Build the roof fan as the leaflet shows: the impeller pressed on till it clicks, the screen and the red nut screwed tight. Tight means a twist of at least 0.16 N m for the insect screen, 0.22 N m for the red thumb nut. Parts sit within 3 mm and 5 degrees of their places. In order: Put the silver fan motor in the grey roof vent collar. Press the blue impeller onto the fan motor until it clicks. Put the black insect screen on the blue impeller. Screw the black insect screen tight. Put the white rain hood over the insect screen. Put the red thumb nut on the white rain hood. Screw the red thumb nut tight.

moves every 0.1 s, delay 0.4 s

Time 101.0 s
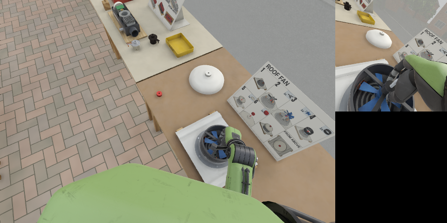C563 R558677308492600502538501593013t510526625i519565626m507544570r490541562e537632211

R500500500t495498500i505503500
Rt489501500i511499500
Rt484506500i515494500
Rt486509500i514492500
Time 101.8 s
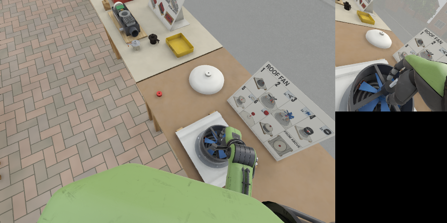C563 R558677308492600502538501593015t501525625i528567626m507544570r490541562e538632211

Rt515510499i493488495
Ri493488495
Rt515512498i493488495
R499500500t515513497i492487495
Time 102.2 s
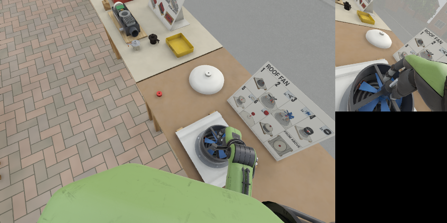C563 R558677308492600502538501593004t499533625i530560626m507544570r490541562e538632211

Rt516514496i493487494
Rt516515495i493486494
Rt515517495i495485494
Rt513518495
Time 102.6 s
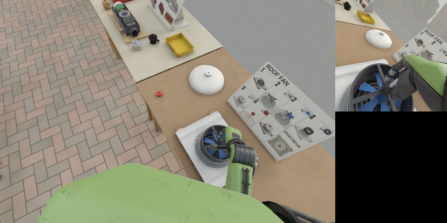C563 R558677308492600502538501593008t502530625i527562626m507544570r490541562e538632211

Rt505501499i497501500
Rt502498499i498504500m500500501
Rt501497499i499505500
Rt498498500i502504500
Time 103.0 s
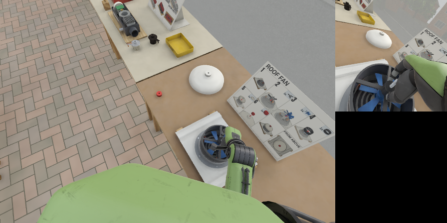C563 R558678308492600502538501593014t511525625i517565626m507544570r490541562e537632211

Rt492500500i509500500
Rt485504500i514496500
Rt485508500i515492500
Rt491509500i509492500
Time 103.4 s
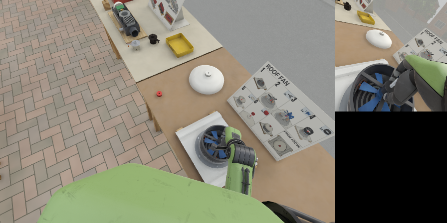C563 R558677308492600502538501593019t514523624i515569626m507544571r490541562e538632211

Rt501512500i500489499
Rt510515499i493485496
Rt513516498i491484495
Rt515511499i493488496
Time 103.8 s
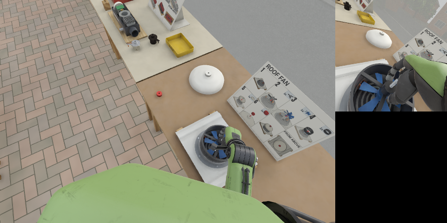C563 R558677308492600502538501593013t498527625i531565626m507544571r490541562e538632211

hold
Rt515511498i493488495
Rt515512497i492488494
Rt516513496i492488494
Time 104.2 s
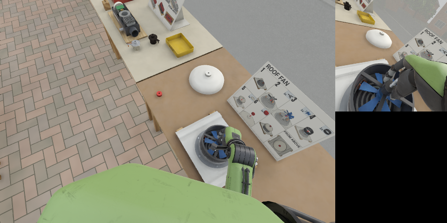C563 R558677308492600502538501593004t499533625i529559626m507544571r490541562e538632211

Rt516515495i493487494
R500500499t515517495i495486495
Ri496485495
Rt512519495
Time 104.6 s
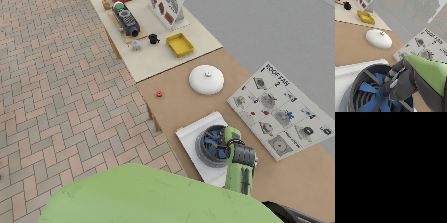C563 R558678308492600502538501593009t503529625i525562626m507544571r490541562e537632211

R500500499499500500500t504499499i497502500
Rt503497499i499505500
Rt500497499
Rt494499500i506502500
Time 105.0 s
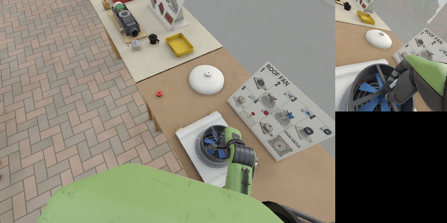C563 R558678308492600502538501593014t510525625i518565626m507544571r490541562e537631211

Rt487502500i512498500
R500500501t484507500i516494500
Rt488509500i512492500
Rt497510500i504490499
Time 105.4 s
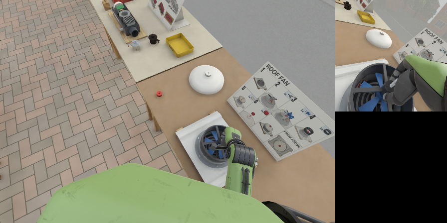C563 R558678308492600501538502593019t514523624i515570626m507544571r490541562e538632211

Rt507514499i495486497
Rt512516498i491484495
Rt514511499i492488496
Rt514510499
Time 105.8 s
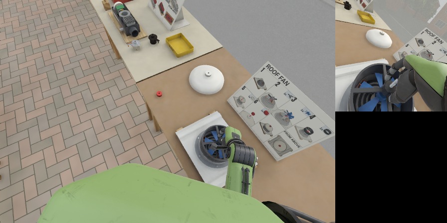C563 R558678308492600501538502593010t497529625i532564626m507544571r490541562e538632211

Rt515510499
Rt515512498i493488495
Rt515513497i492488495
Rt515514496
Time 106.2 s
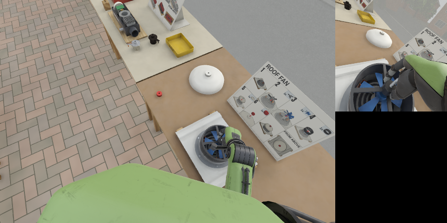C563 R558678308492600501538502593004t500532625i529560626m507544571r490541562e538632211

Rt515516495i494486494
Rt514518495i496485495
Ri497485495
Rt505500499i496502500
